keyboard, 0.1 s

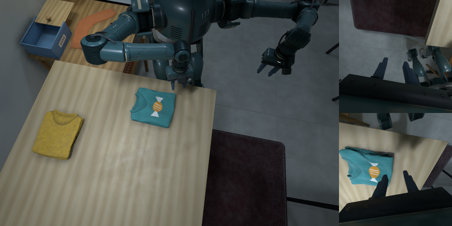R 71 744 397, 3 99 -17, 98 0 19, 42. L 467 692 452, 0 100 -1, -95 0 30, 42. Base. Camera 884, 4 94 33, 100 -4 0

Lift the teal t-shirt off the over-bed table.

B 0 0 2.5
